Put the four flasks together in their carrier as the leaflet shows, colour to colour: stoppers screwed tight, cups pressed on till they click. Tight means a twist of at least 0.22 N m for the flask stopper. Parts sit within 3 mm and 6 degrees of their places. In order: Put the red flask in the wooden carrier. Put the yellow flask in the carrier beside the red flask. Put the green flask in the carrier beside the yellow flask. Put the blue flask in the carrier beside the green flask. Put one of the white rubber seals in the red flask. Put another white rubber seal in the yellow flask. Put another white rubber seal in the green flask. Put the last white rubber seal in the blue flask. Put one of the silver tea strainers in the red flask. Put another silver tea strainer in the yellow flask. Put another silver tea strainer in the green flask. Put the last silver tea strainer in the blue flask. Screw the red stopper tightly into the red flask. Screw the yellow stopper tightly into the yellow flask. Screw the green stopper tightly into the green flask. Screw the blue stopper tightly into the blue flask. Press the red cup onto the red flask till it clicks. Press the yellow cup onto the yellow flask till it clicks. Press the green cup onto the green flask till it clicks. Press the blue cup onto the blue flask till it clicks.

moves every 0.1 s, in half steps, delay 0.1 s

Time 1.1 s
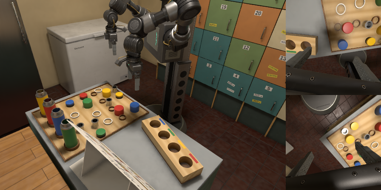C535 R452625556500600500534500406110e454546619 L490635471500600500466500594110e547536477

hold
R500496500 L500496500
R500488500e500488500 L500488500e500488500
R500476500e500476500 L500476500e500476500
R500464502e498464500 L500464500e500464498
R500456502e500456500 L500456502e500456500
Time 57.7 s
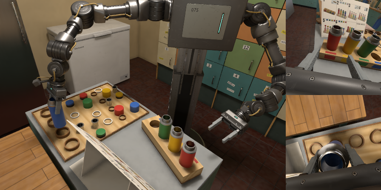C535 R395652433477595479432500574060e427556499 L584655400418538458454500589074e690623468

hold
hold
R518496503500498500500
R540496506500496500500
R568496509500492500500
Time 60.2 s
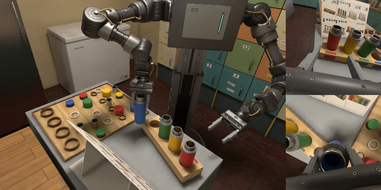C535 R505650440496595469401500512060e456555455 L584655400418538458454500589074e690623468

R582506506500488500500
R556512508
R534516507500496500500
R514510503
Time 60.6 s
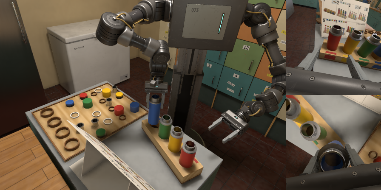C535 R520652441498595469400500505060e470558446 L584655400418538458454500589074e690623468

R506504502
hold
hold
hold
R494506502500500492500
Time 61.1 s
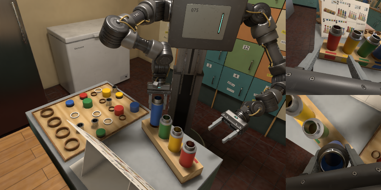C535 R521653441498595469400500505060e471558445 L584655400418538458454500589074e690623468

R488514503499500488500
R482520503499500486500
R486518501499500488500
R496512500
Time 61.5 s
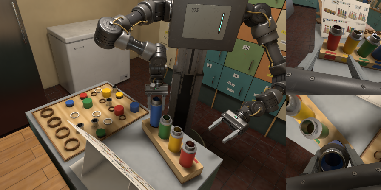C535 R519656442505595469400507504060e459564454 L584655400418538458454500589074e690623468

R506508502
R508512500500500500500
R506520500
R506530502500500504500
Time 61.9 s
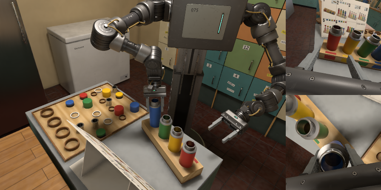C535 R519658442506595469400508505060e459566454 L584655400418538458454500589074e690623468

R510534502500500510500
R510534502501500512500
R508528500500500510500
R504520500
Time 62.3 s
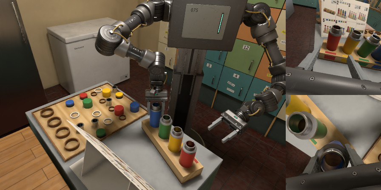C535 R521665442500595469400502505060e467571450 L584655400418538458454500589074e690623468

R500512502500500502500e512504495
R498506502
hold
hold
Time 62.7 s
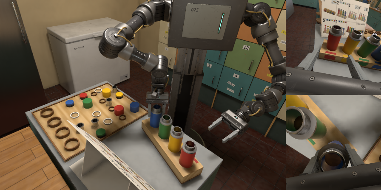C535 R521667442499595469400500505060e468572449 L584655400418538458454500589074e690623468

hold
hold
R500502500500500500514
hold
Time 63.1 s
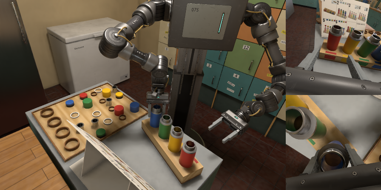C535 R521667442499595469400500505060e468572449 L584655400418538458454500589074e690623468

hold
hold
hold
hold
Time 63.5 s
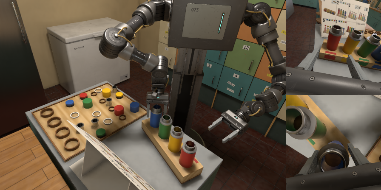C535 R521668442498595469400500505074e469572449 L584655400418538458454500589074e690623468

R500490504
R500472510
R501450516
R501436520
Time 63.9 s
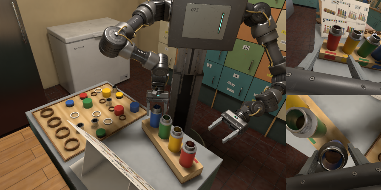C535 R521663443499595469400500505074e469568448 L584655400418538458454500589074e690623468

R501434520
R501442514
R494448500502504500488
R483446481504508500500
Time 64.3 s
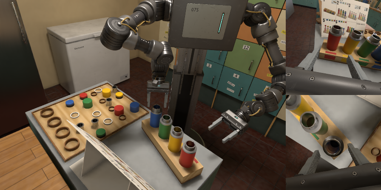C535 R521651446499595469400500505074e472558445 L584655400418537458454500589074e690623468

R459452476506514500500e455436524
R435464485508520500500e432450543
R410488504510524500500e409480564
R395510519512530497500e395500583
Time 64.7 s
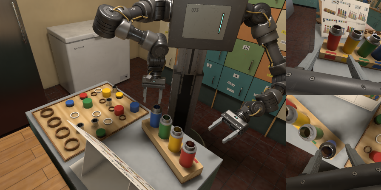C535 R510644443495597474401500517062e460549452 L584655400418537458454500589074e690623468

R387532529514534495500
R389544533514536495500
R393556535514536495500
R399562532514538495500
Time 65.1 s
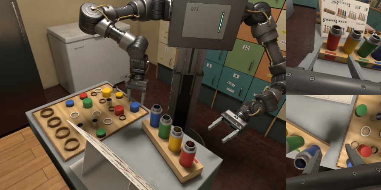C535 R491650448494598483407500537062e445552467 L584655400418538458454500589074e690622468

R403568530514538493500
R405572528512536491500
R405572528510534492500
R405570526510532492500
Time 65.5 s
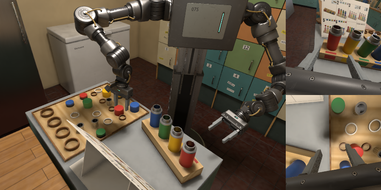C535 R470666455496600495421500561062e432560487 L584655400418538458454500589074e690622468

R415564524508528494500e484520543
R429560521506522496500e491518526
R453550514504516496500e497514512
R472540507e500514504
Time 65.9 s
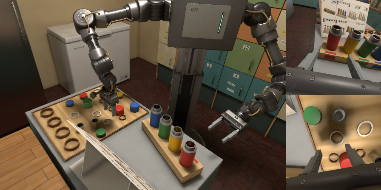C535 R456677459500600500431500573062e430564494 L584655400418538458454500589074e690623468

R488526505e504516498
R496514502
hold
hold
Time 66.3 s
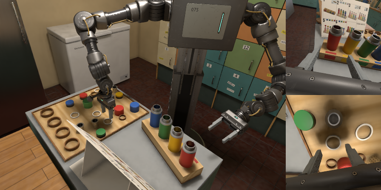C535 R454681459500600500432500574062e430566494 L584655400418538458454500589074e690623468

R502498500
R502502500
R500516500
R500532500
R500544500
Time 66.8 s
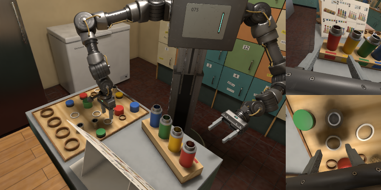C535 R454684459500600500432500574062e431568493 L584655400418538458454500589074e690623468

R500548500
R500544500e512534491
R500534500e508530500
R500518500
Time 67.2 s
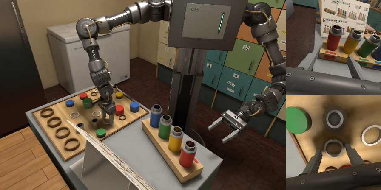C535 R454692459500600500432500574062e433574491 L584655400418538458454500589074e690623468

R500508500
hold
R500500500500502500460
R500498500500502500460
